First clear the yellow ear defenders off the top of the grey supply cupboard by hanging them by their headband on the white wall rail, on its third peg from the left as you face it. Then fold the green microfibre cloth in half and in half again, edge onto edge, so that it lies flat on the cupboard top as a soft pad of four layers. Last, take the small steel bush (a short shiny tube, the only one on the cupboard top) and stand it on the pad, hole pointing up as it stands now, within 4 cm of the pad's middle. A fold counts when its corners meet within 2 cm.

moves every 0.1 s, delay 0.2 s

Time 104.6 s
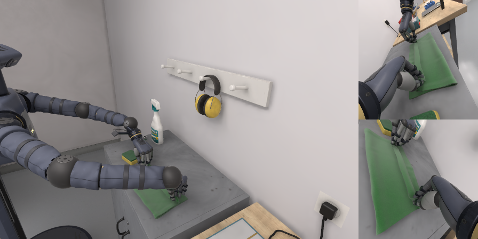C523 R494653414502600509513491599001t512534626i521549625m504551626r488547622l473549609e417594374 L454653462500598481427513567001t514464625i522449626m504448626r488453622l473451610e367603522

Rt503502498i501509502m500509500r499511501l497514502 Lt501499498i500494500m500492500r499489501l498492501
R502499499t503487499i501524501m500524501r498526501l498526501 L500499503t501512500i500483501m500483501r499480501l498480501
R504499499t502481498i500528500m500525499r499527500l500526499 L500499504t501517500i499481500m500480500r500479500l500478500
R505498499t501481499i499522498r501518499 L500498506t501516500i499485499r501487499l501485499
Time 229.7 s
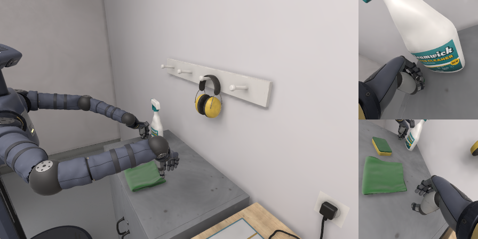C523 R485633425501600507519493598030t515524625i521569626m504570626r487570622l472571609e412592365 L445656544506599516464517408018t515472624i521439625m504437625r488443622l472439610e360600546

Lm500505499
Lm500505498
Li499506498
hold
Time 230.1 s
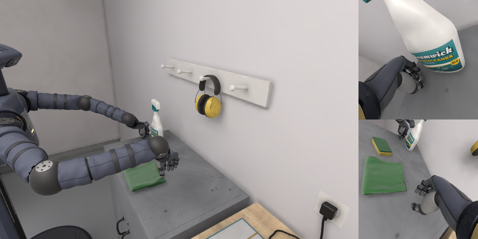C523 R485633425501600507519493598030t515524625i521569626m504570626r487570622l472571609e412592365 L445656545506599516464517408016t515469624i522439625m504437626r488443622l472442610e360600546

hold
hold
Lt500491498i500504499
hold
hold
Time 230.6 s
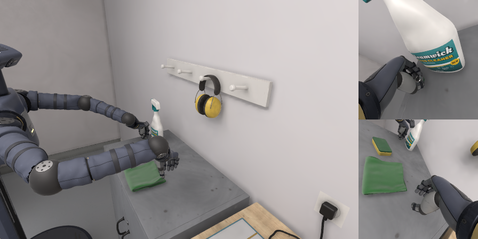C523 R485633425501600507519493598030t515524625i521569626m504570626r487570622l472571609e412592365 L445656545506599516464517408016t515470624i521440625m503437625r488443622l472442610e360600546

hold
L497489500
L495478499500501500500
L493469494500504500500t500490497m501505498
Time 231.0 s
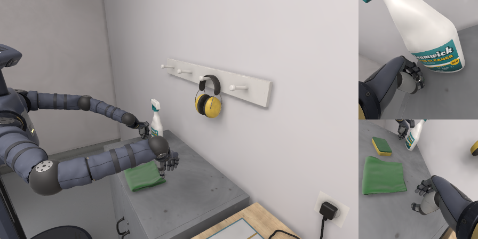C523 R485633425501600507519493598030t515524625i521569626m504570626r487570622l472571609e412592365 L445656544506599516464517408016t515470624i522440625m503437625r488443622l472442610e360600546

L491467488500507500500t500489497i499505498e494481515
L491471479500512500500e494483514
L492478473500516500500m500506498e493487513
L494485468500519500500t501488497e495492509
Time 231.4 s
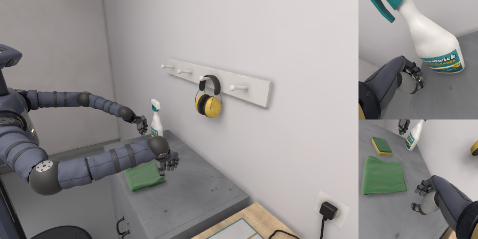C523 R485633425501600507519493598030t515524625i521569626m504570626r487570622l472571609e412592365 L443645542507599516459517410016t515470624i521440625m504437625r488443622l472442610e358594551

L495490467500520500500e498493505
L496494465500519500500
L498496465500519500500
L500497464500520500500
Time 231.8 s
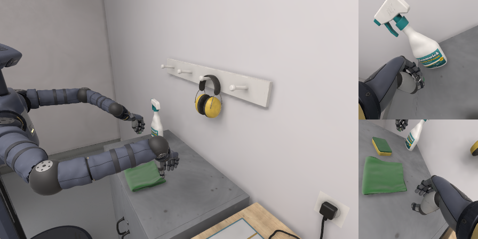C523 R485633425501600507519493598030t515524625i521569626m504570626r487570622l472571609e412592365 L440638529511598514437518424016t515469624i521440625m503437625r488443622l472442610e356590555

L501498465500520501500
L502498465499519501500
L504499464499519500500e503498495
L505500464499519500500e505498492
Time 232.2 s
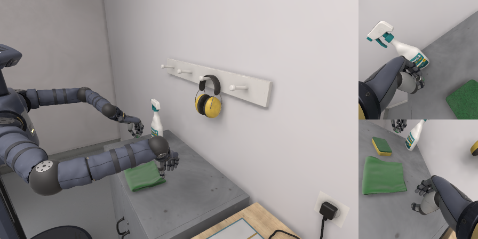C523 R485633425501600507519493598030t515524625i521569626m504570626r487570622l472571609e412592365 L440636514514598511418518445016t516469624i521440625m503437625r488443622l472442610e357589554

L507500465500519500500t499488496i500506498m501507497e506499490
L508501466500519500500t499487496e506502489
L508501466500520499500e506503489
L509501466499520499500e505501490
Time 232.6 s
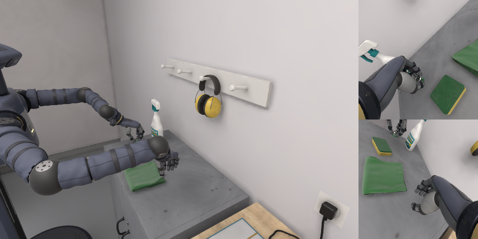C523 R485633425501600507519493598030t515524625i521569626m504570626r487570622l472571609e412592365 L442636498516599506406517470016t516469624i521440625m504437625r488443622l472442610e359589550

L509502466499519500500
L509501466500519500500
L509501466500519500500
L509501466499519499500
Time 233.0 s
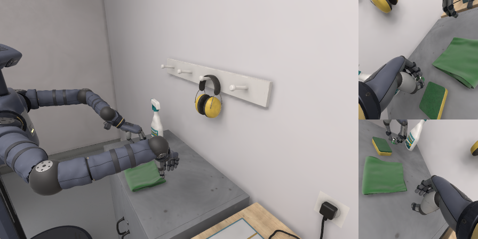C523 R485633425501600507519493598030t515524625i521569626m504570626r487570622l472571609e412592365 L446637484517599501401517498016t515469624i522440625m504437625r488443622l472442610e362589545

L509502466499519499500
L509504467500519500500
L510506467500519500500e507503475
L510509470499518500500e506505475
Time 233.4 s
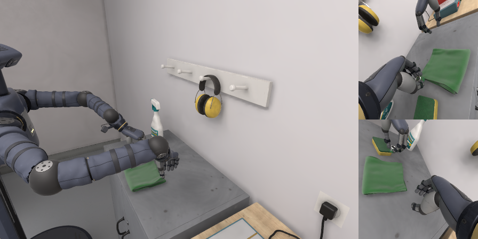C523 R485633425501600507519493598030t515524625i521569626m504570626r487570622l472571609e412592365 L450638469517599496405517526016t515469624i522440625m504437625r488443622l472442610e365591537

L508512474499516499500
L506514480500511499500
L505513486500506500500
L503508492
